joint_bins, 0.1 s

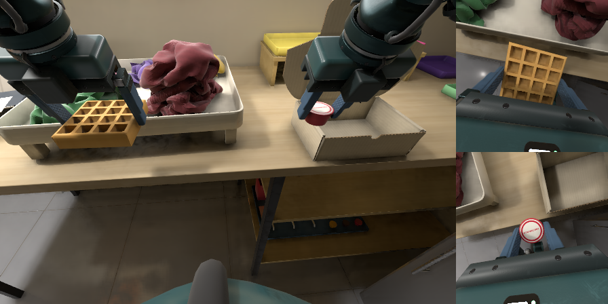R joints 114 51 -80 124 -84 99 -107, 402 -182 164, 40 0 -91, 0 -100 0, 46. L joints 143 46 -114 119 -68 81 -114, 404 173 164, 31 0 -95, 0 -100 0, 105. Torso joints 255. Base. Head -4 42. Camera 113 -6 339, 74 -5 -67, -7 -100 0

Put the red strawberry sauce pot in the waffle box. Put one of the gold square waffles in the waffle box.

128 128 128 128 128 128 128 100 128 128 128 128 128 128 128 229 128 128 116 128 128 128
